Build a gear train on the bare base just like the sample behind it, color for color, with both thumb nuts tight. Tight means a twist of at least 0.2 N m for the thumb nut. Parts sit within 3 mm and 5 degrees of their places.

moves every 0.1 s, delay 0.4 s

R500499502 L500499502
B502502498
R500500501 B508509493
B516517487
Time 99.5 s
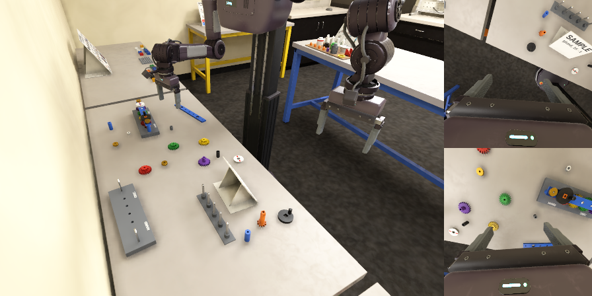C537 R444631500500600500428500569110e492591574 L578597380500600500428500569110e610500443

B524525481
B531532476
L500501497 B536538471
B540542467
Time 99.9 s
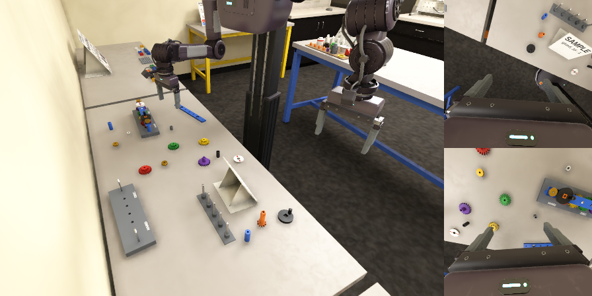C537 R443630499500600500429500570110e493591572 L576596377500600500429500570110e608500440

B543544465
B544545465
B544545465
B541542466
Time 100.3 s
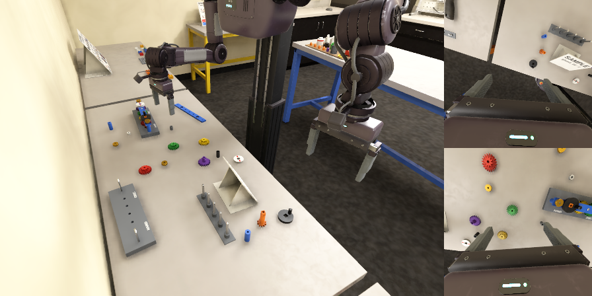C537 R439631483500600500436500577110e495591551 L560597349500600500436500576110e597500407

B538539469
B533535473
B527529478
B520521483
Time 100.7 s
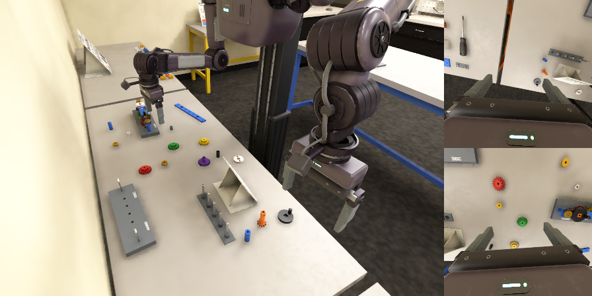C537 R432631467500600500444500583110e495591528 L537597320500600500444500583110e581500375

B512513489
B505505496
hold
hold
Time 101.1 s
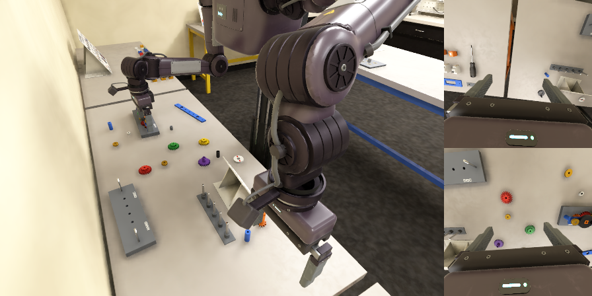C537 R426631456500600501451499587110e495591513 L521598302500600501450499587110e570500354

hold
hold
hold
hold
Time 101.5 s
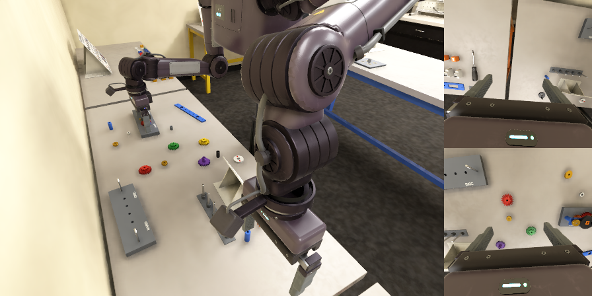C537 R426631457500600500451500587110e494591512 L520597302500600500451500587110e568500352

hold
hold
hold
R500503501e497504499 L501503502e496503499
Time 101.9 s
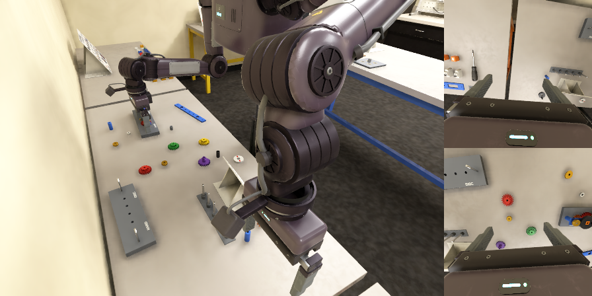C537 R426631455500600500451500587110e494591512 L519597301500600501451500587110e567500352

R500510500e497511499 L501510501e496509499
R500517501e498517498 L501516501e496516499
R500522501e498520500 L500521501e496520499
R500525501e497521501 L501524502e496521499
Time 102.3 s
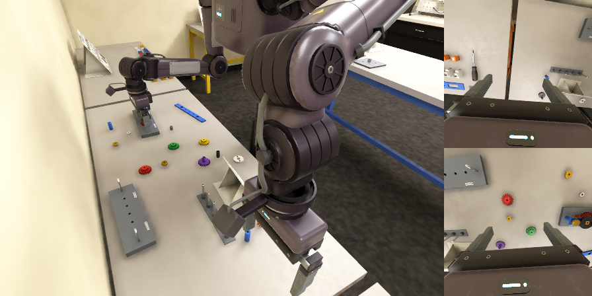C537 R426631456500600500451500587110e494591512 L520597301500600500451500587110e568500352

R501524502e498521500 L501522503e497520499
R501520502e499520499 L501519503e497520499
R501518502e498520499 L501517502e497519499
R500519501e498520499 L501519502e497519499
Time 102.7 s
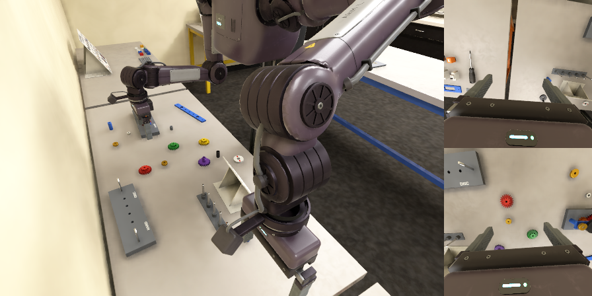C537 R426640455500600500451500587110e494598512 L520606301500600501451500587110e567507352

R500520501e498520499 L501519502e497519499
R500519501e498520499 L501518502e497519499
R501519501e498520499 L501517502e497519499
R501517501e499520498 L501516502e497519499
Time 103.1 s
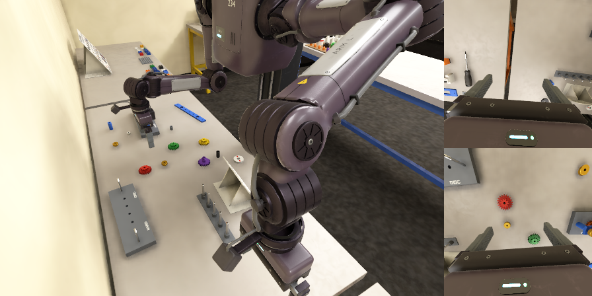C537 R426650456500600500451500587110e494610512 L520617301500600500451500587110e567519352

R500512502e499519496 L501512502e498517500
R500506502e499511497 L501505502e498509500
hold
hold
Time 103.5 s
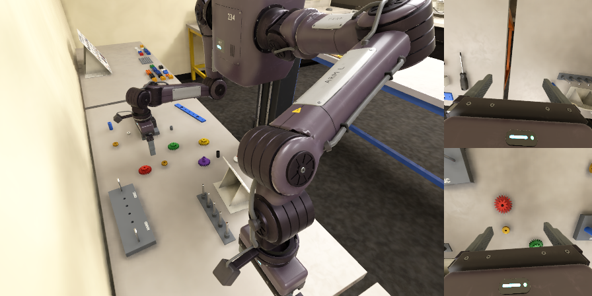C537 R426658456500600500451500587110e494616512 L520625301500600500451500587110e567525352

hold
hold
L499501508500500500495
L497504517500500500485
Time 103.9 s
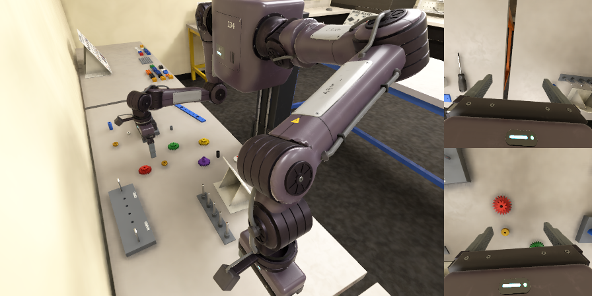C537 R426661456500600500451500587110e494621512 L520627301500600500451500587110e568530352

L495506526
L494508533500500500472
L492510538e510506503
L491511541500500500487e504495503
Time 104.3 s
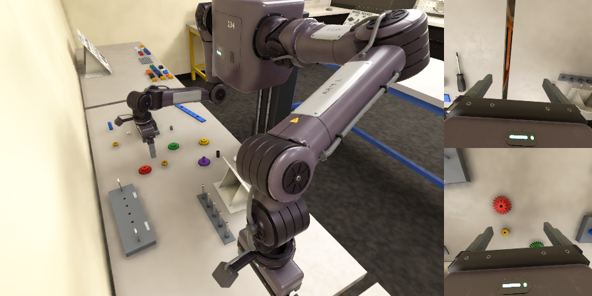C537 R426661456500600500451500587110e494621512 L519628305500600500451500587110e569531352

R500499501 L492511543e504496502
L492510543500500500487e505503501
L492511543e503508500
L493512543500500500487e501510499
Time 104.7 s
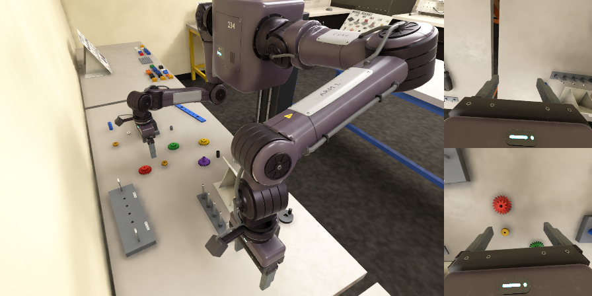C537 R426661456500600500451500587110e494622512 L515632318500600500451500587075e574535353

L492512543e498508497
L491511543500500501488e491501496
L491512543
L491514541500500500495
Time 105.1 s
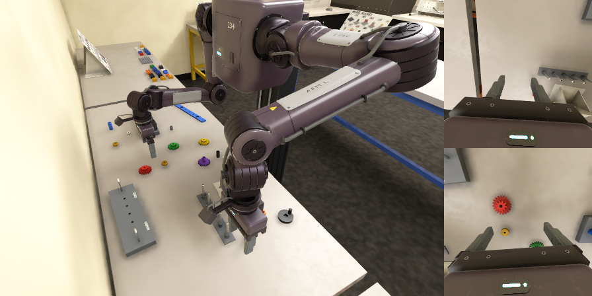C537 R426661456500600500451500587110e494622511 L511638337500600500451500587049e575535354

L493519532
L496525520
L499523510
L500517503
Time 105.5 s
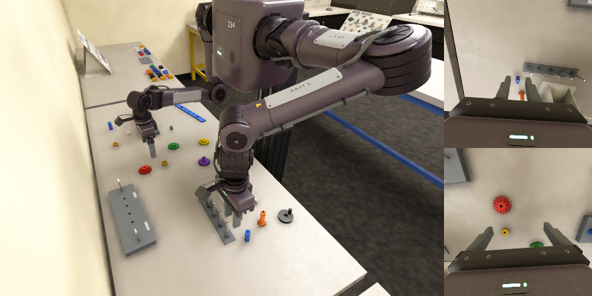C537 R426661456500600500451500587110e494621512 L507644357500600499451501587026e568534351

L501509501
hold
hold
hold
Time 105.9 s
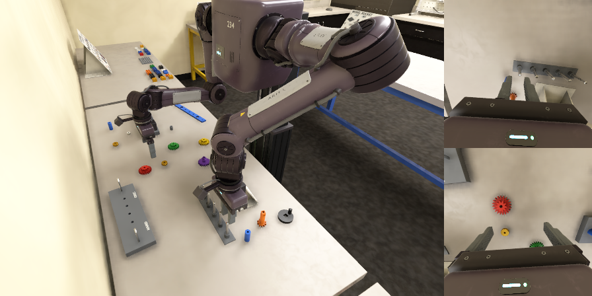C537 R426661456500600500451500587110e494621512 L506655363500600500451500587026e558533349

hold
hold
hold
hold
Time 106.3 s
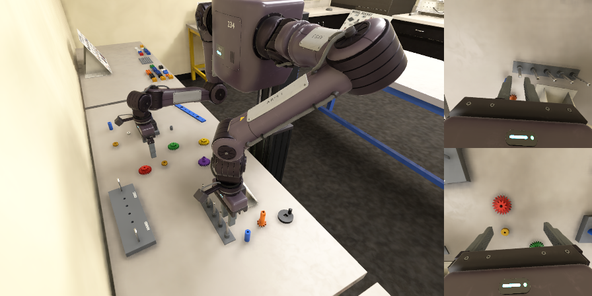C537 R426661456500600500451500587110e494621512 L506655363500600500451500587026e558533349

L501498502
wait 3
L500502502
L500505503
L499508503
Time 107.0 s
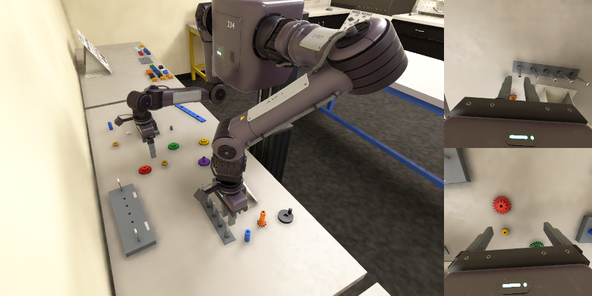C537 R426661456500600500451500587110e494621512 L506655363500600500451500587026e558533349

L499511503500501500500
L499514503e481500498
L499515503e476498499
L500514502e480501499
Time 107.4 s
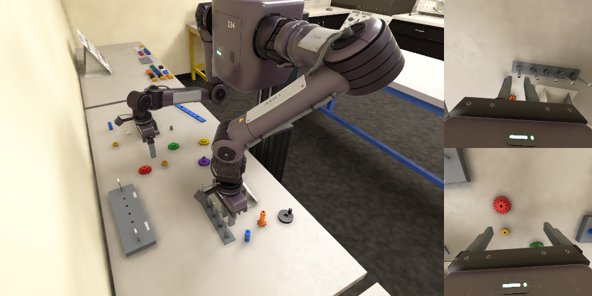C537 R426661456500600500451500587110e494621512 L506657364500600500451500587026e555534349

L501512501e488504499
L501509501e489503500
L501506501e489500500
Le493499500
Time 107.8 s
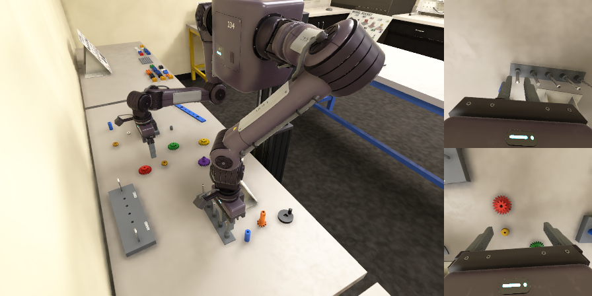C537 R426661456500600500451500587110e494621512 L505664364500600500452500588026e547534348

L500500501
hold
hold
L500499501500500500474
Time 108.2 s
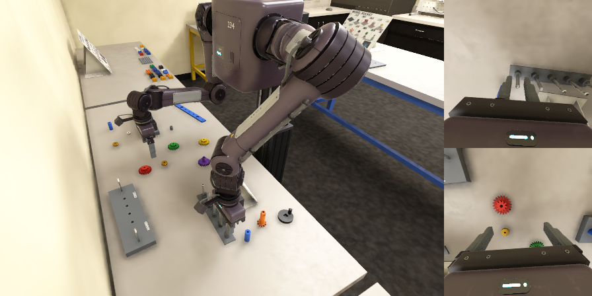C537 R426660456500600500451500587110e494622511 L505667364500600500452500587026e544535348

hold
hold
hold
hold
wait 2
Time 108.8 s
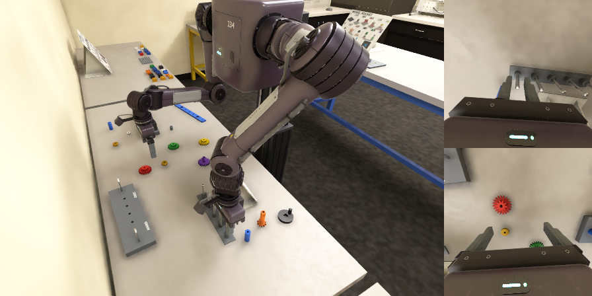C537 R426661456500600500451500587110e494621512 L505668364500600500452500588026e543535348

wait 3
L500499502
hold
hold
L501494503
L501489503
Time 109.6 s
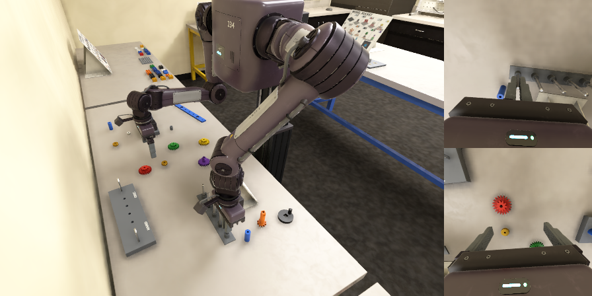C537 R426661456500600500451500587110e494621512 L505668364500600500452500588007e543535348

L500483502
L499478502
L496473502e509485503
L490472501e502484504
L479481501e485489503
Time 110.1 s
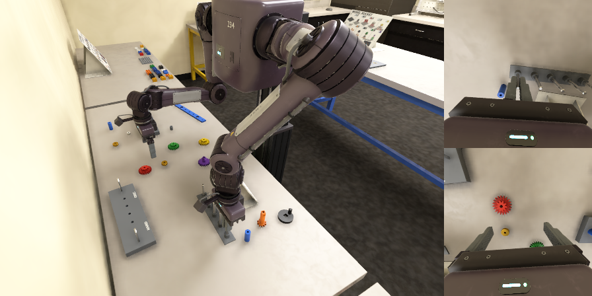C537 R426661456500600500451500587110e494621512 L505666364500600499452500588007e544534348

L468491501e469494502
L463497502e462497503
L463499503
L464500503
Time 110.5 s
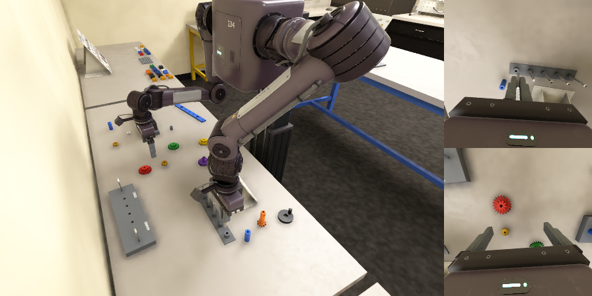C537 R426661456500600500451500587110e494622512 L501654364499600500452500588007e546527350

L464499502
L464499503
L464499503e465500512
L467499502e464495516
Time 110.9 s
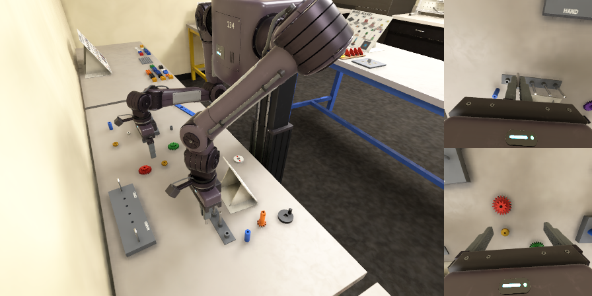C537 R426661456500600500451500587110e494622512 L485653365500600500452500588007e530526352

L479498501e477495512
L493498502500500501500e491499505
hold
L502499500
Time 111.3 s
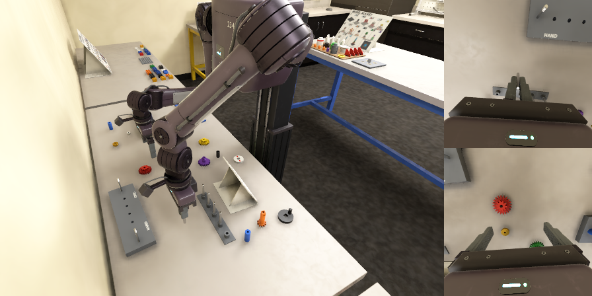C537 R426661456500600500451500587110e494621512 L469653366500600500452500588007e515526357

hold
hold
hold
L507497500e507503496
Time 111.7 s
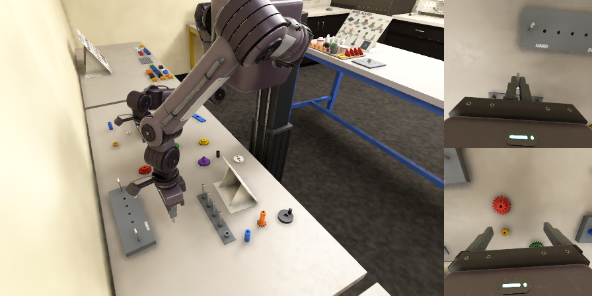C537 R426661456500600500451500587110e494621512 L465653366500600500452500587007e514525358

L515494498e517503491
L523491495e523499490
L529489494
L533488492
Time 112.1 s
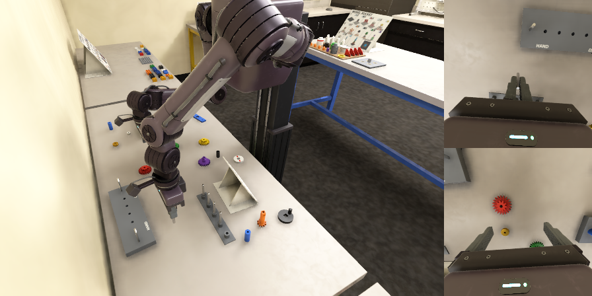C537 R426661456500600500451500587110e494621512 L465653366499600500452499587007e514525358

L535487491500499499500
L535486491
L535486491
L533488493
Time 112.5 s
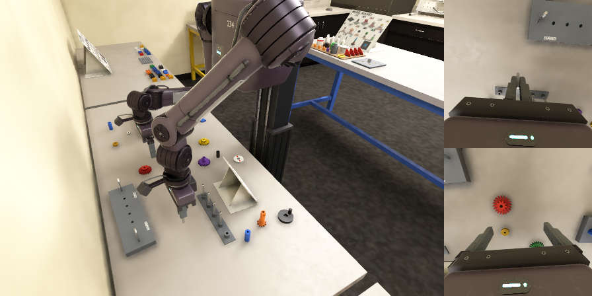C537 R426661456500600500451500587110e494621512 L474650363499600500452499587007e525524354

L530489494
L523491495
L516494497
L509497499
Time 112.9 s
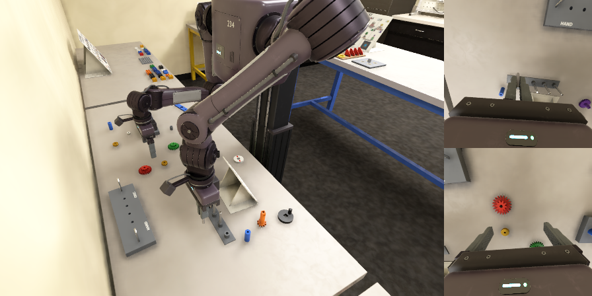C537 R426661456500600500451500587110e494621512 L492643358500600501451499587007e547521352

hold
hold
hold
hold
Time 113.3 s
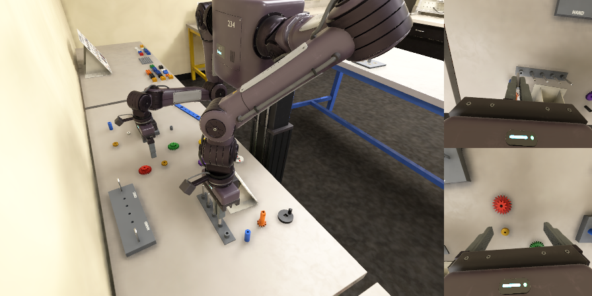C537 R426661456500600500451500587110e494621512 L501640356500600500451499587007e557521352

L501498500
L502498499500499500500
L503498497500498500500
L504497495499497500500
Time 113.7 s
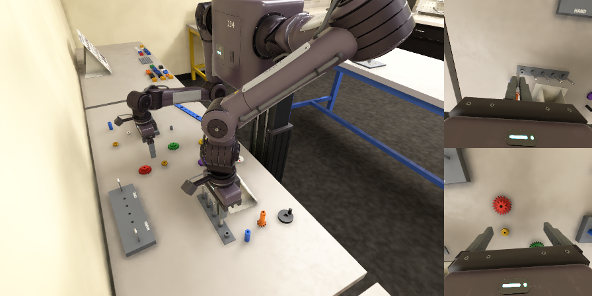C537 R426661456500600500451500587110e494621512 L501640356500600500451500587007e557521352

L506496493499496500500e504498502
L508496492500494500500e506498502
L509496490500493500500
L511496489500492500500
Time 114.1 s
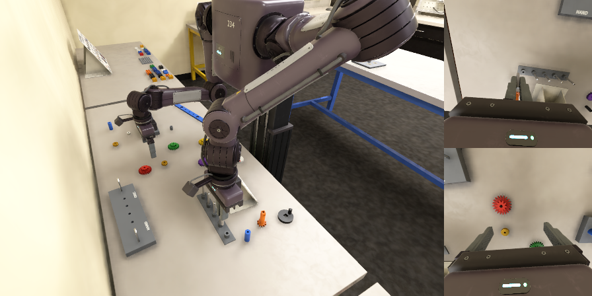C537 R426661456500600500451500587110e494621512 L502640354500600500448500586007e559521352

L513497489500491500500
L513499491499490500500e518514501
L512501494499490500500e521523500
L509502497500492500500e519526500
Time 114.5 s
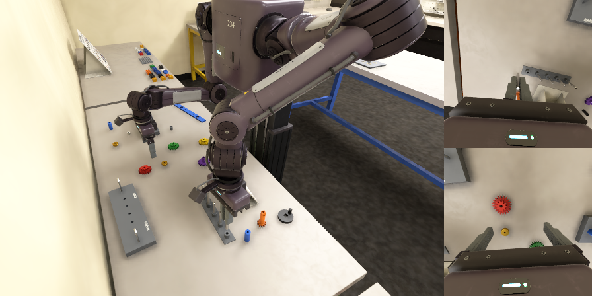C537 R426661456500600500451500587110e494621512 L506638349500600500440500580007e564521353

L506502500500493500500e517530500
L504502502500495499500e515534500
L503502503500496499500e514535501
L503503503499497500500e509530502
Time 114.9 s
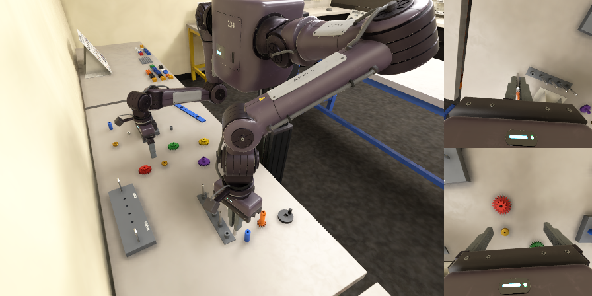C537 R426661456500600500451500587110e494621512 L510639345499600500429499570007e573530354

L502503504499497500500
L501503506500497500500
Re499502499 L499504507500497500500e501517501
L496505507500497500500e499516499
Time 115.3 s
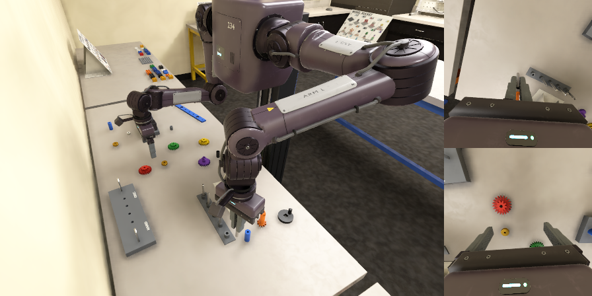C537 R426660456500600500451500587110e494621512 L511641346500600500424500565007e579544354

L494506510500498500500
L492506512500498500500
L490507514500498500500e491516497
L487506515e487514496
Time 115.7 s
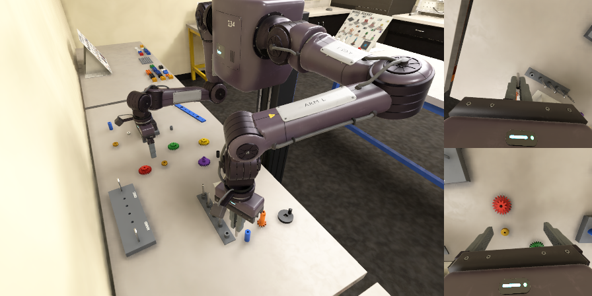C537 R426661456500600500451500587110e494621512 L510643348500600500421500562007e579550354

L483505516e485515496
L482505518500502500500e482514496
L480504518500504500500e479512495
L479502518500504500500e477510494
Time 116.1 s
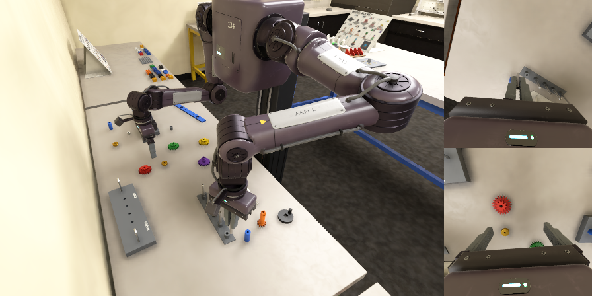C537 R426661456500600500451500587110e494622511 L505646353500600500420500560007e575557353

L478501518500505500500e475507494
L478499517500506500500e474503494
L479497516500506501500e474500495
L480496515500507501500e475497495
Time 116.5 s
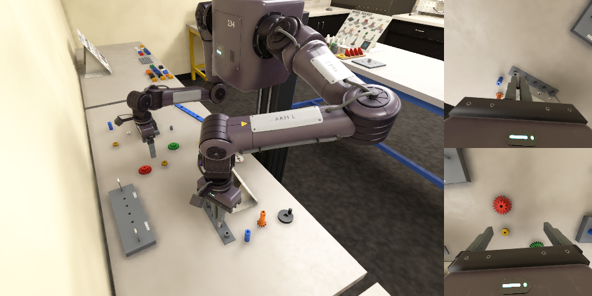C537 R426661456500600500451500587110e494621512 L498649360500600500422500563007e569561352

L481495513500507500500e474494496
L482494510500507500500e475491497
L484493507500508500500e478489497
L486492504500508500500e481487497
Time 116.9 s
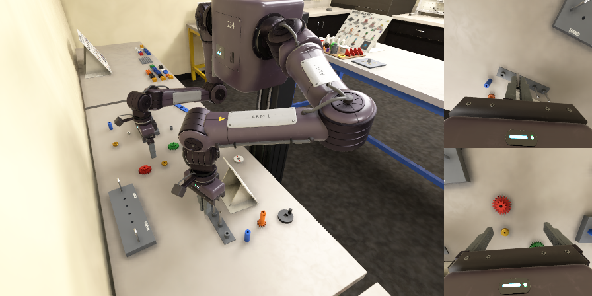C537 R426661456500600500451500587110e494622511 L487648368500600500429499571007e555562349

L487491502500507500500e483486498
L488490500500506500500e485485499
L491490498499505500500e488485499
L492490496499505500500e489486500
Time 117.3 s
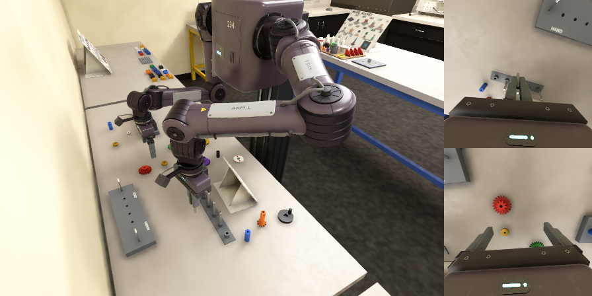C537 R426661456500600500451500587110e494622512 L479645370500600501438500578007e546557348

Re498500499 L493490495500505500500e493487500
L494491494500504500500e494486500
L496491494500503500500e496489500
L496490494500502500500e496489500
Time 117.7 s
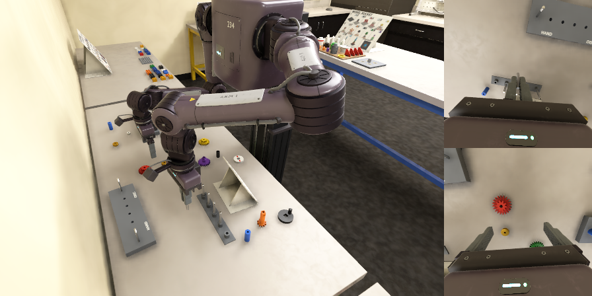C537 R426661456500600500451500587110e494621512 L475641369500600500445500584007e541550347

L498492495500502500500e498491500
L499494496e497493501
L499495497e498496500
L499496498e498497500
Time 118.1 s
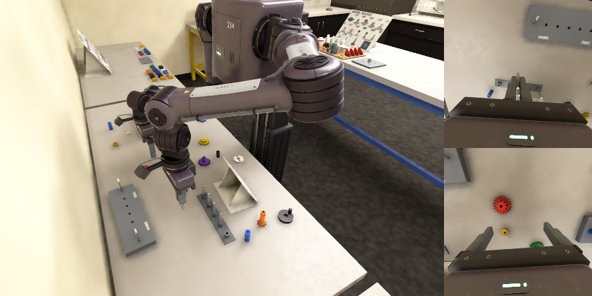C537 R426661456500600500451500587110e494621512 L472638366500600500449500586007e539545347

L500498500
L501499501499501500500
hold
L501499502500500500500
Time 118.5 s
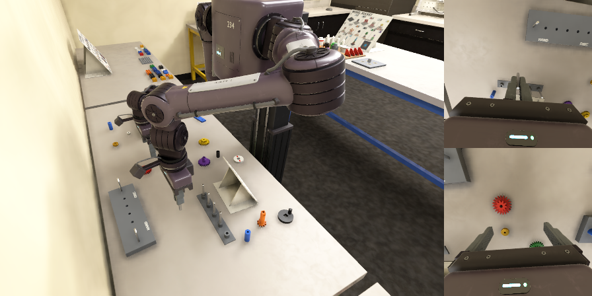C537 R426661456500600500451500587110e494621512 L471636364500600500450500587007e539542348

hold
L499500501
L495502502
L490503503
L484505503
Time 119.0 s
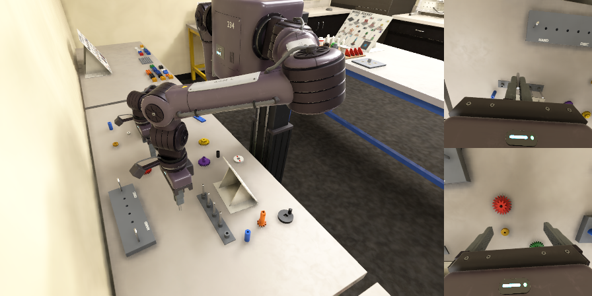C537 R426661456500600500451500587110e494621512 L472636364500600500451500587007e539542348

L480508503
L475510503
L471511504
L468512505
